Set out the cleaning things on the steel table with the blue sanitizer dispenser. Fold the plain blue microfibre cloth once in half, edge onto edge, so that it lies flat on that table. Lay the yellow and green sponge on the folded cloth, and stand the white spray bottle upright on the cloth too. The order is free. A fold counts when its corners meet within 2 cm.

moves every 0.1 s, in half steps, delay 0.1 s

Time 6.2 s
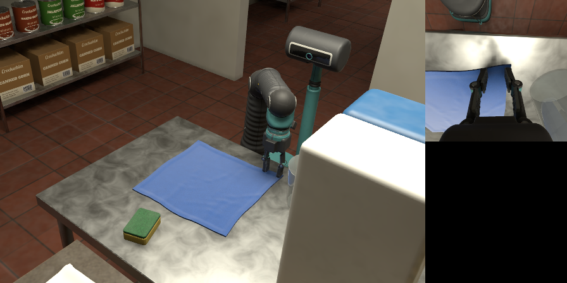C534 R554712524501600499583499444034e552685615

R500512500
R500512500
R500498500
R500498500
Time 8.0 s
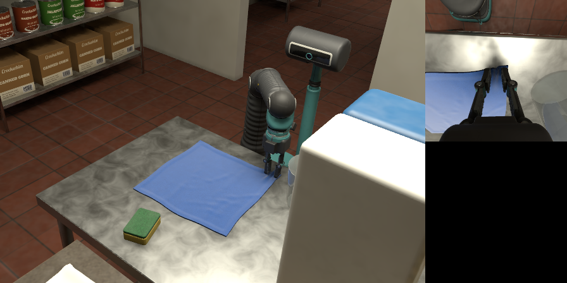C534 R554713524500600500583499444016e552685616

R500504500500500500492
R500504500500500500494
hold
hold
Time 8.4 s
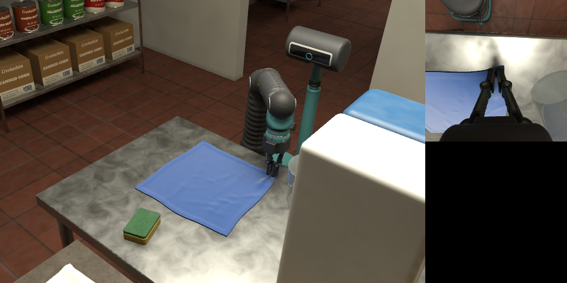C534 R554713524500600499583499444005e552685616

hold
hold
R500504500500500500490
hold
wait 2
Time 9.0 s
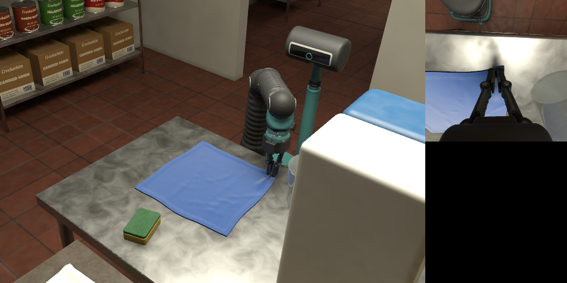C534 R554713524500600499583499444004e552685616

hold
R494486499500508500500
R488466500498516498500
R478446504496526499500
R469432510494536499500
R461436520496544499500
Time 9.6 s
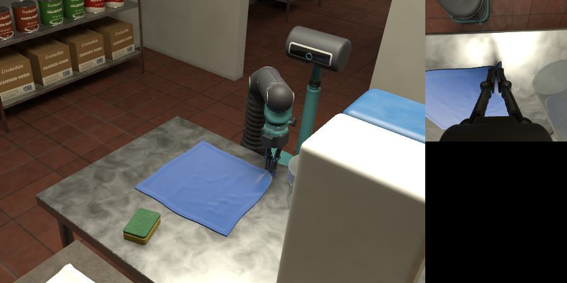C534 R551707524501600498577498436004e551685615

R457448531496550499500
R457458539496552499500
R455460542494552499500
R454464544494552499500
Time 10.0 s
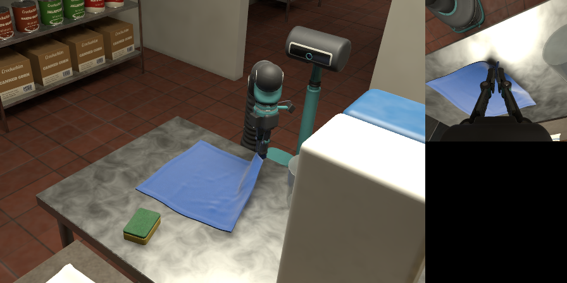C534 R543695530501600494550494414004e551685617

R452470544494552499500
R450474547494552499500
R451480549494552499500
R451484551496554499500
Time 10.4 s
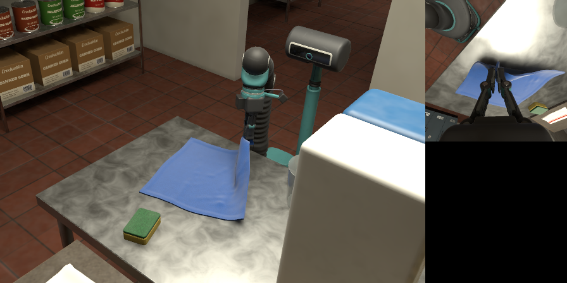C534 R534689538499599489520490403004e551685624

R450488553496552499500
R448496553498550498500
R450500555498548498500
R460504543500540498500
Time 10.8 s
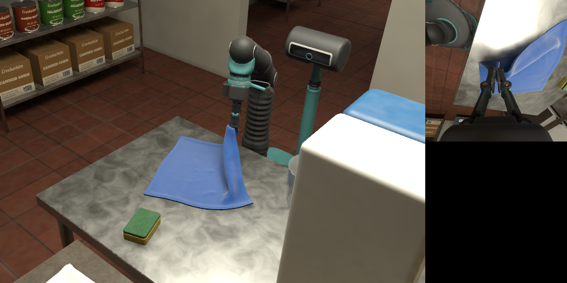C534 R522686550496599486478486403004e554685631

R471502530500528500500
R484502513502514500500
R495500505
hold
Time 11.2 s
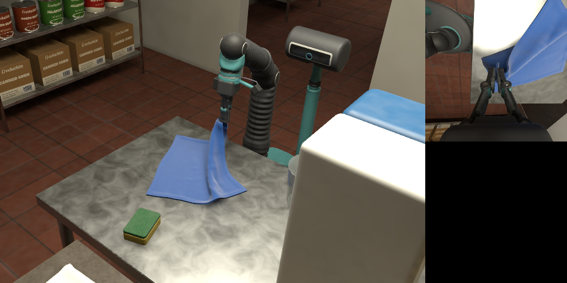C534 R516687557494599487458486410004e556685634

hold
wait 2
R482500512500494502500
R464500526501488506500
R445498540504480507500
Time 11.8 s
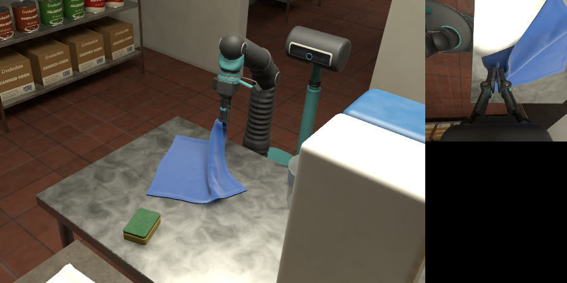C534 R515687558494599488460486410004e556685634

R433498544506474507500
R439500539506476507500
R457500529504482507500
R479498517503490505500
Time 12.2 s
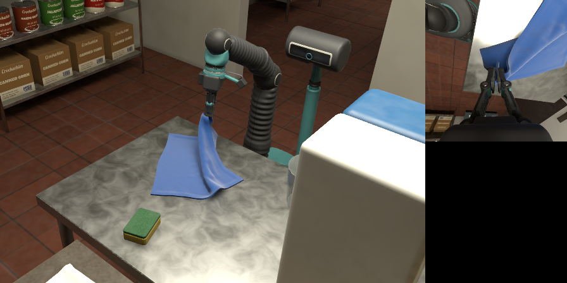C534 R503687566492599489475487404004e558685633

R491500506
R498500500
hold
hold
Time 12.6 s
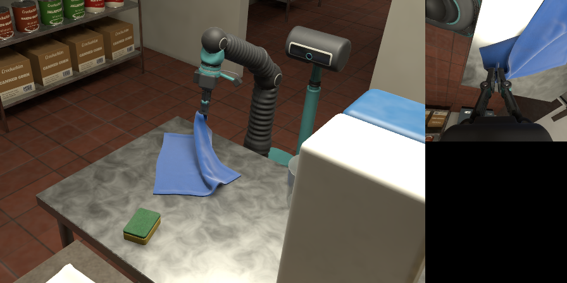C534 R500687568490599490479488403004e558685633

R486508501502496498500
R470516502504492497500
R454528503507490496500
R446538505507488496500
R442550504507488496500
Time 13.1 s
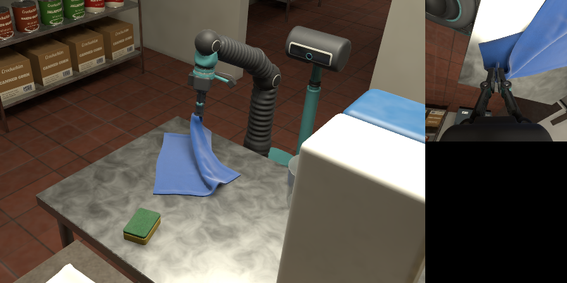C534 R495690568492599492483490402004e556685630

R446556505507488496500
R454560505509488494500
R462560506507486494500
R475552505505488495500
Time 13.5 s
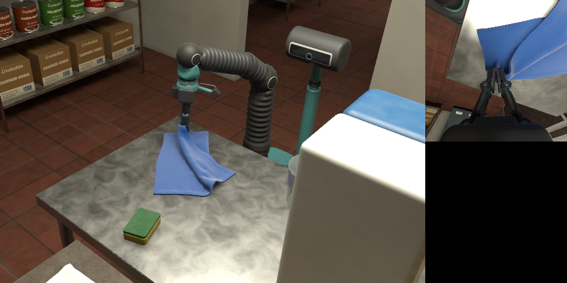C534 R483701569497600497492496400004e553685626

R484536503505492497500
R492518502504496497500
hold
R500500502500498500500
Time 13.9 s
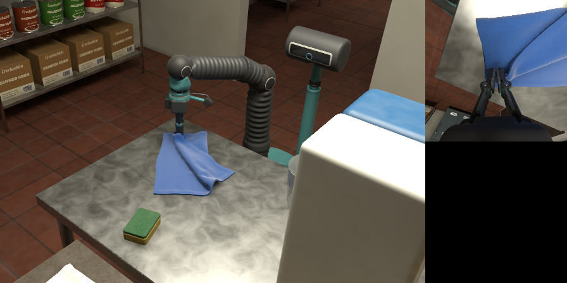C534 R479709570500600500498500400004e551685625

hold
R500500500
R500500500500500500530
hold
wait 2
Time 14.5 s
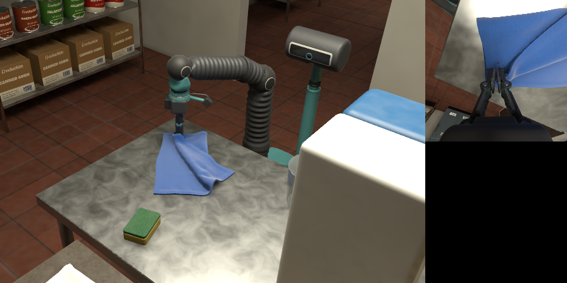C534 R479709570500600500499500400004e551685625

hold
hold
hold
hold
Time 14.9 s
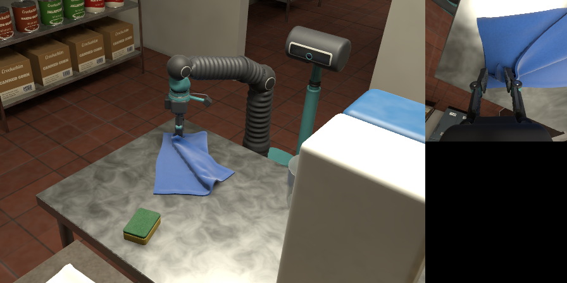C534 R479709570500600500499500400034e551685625

R493502506
R483502518500500502500
R471498530498500502500
R467490537498500502500
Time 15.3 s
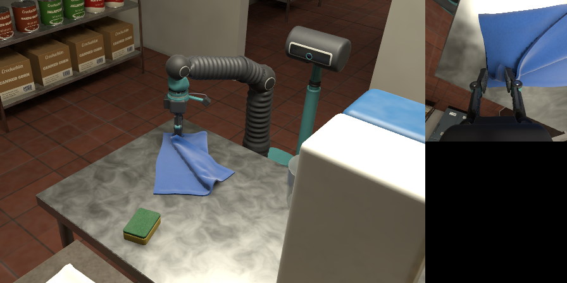C534 R478710571500600500499500400034e551685625

R471472530498500502500
R488442513499500504500
R508432490499494504500
R525446472500486502500
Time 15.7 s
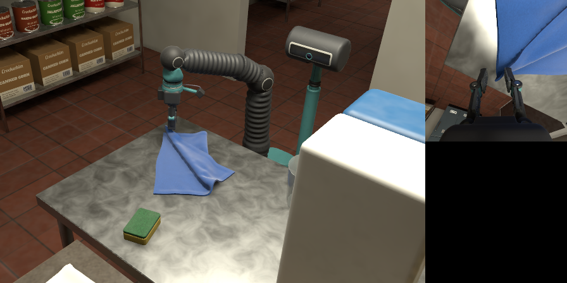C534 R473703578498600498499498400034e549685624

R533468463500476500500
R533488461500468500500
R529502463502462500503
R529506463502460500500
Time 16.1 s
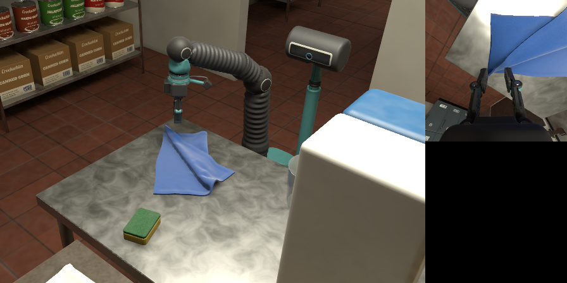C534 R478695572497600498511498401034e547685622

R529506463500462498500
R530506465500462498500
R528506466500462500500
R527506464500462500500
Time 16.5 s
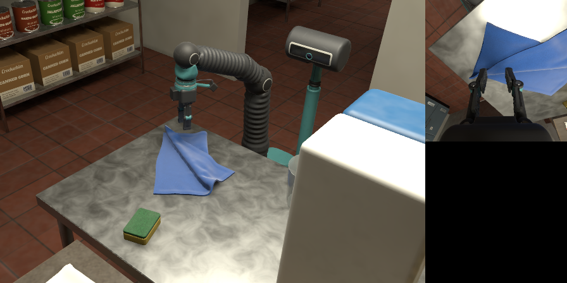C534 R484696564498600498538499408037e548685622

R529506463500462500500
R529508463500462498500
R530506465500462498500
R528506466500462500500
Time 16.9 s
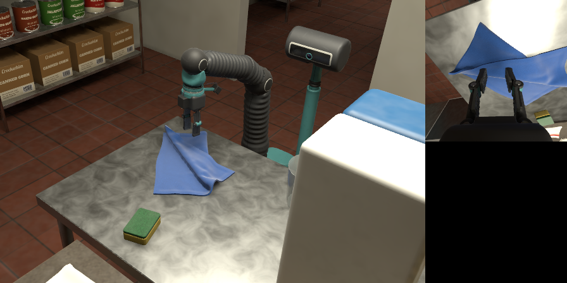C534 R491698556498600498565500424037e548685621

R528504466500460500503
R528506466502460500500
R529506463502462500500
R529506463500462500500
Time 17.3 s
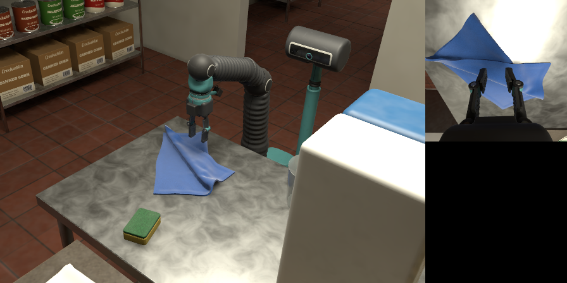C534 R496699549499600499584500445038e547685619

R528506466500462498500
R528506466500462498500
R530506465500462500500
R530506465500462500500
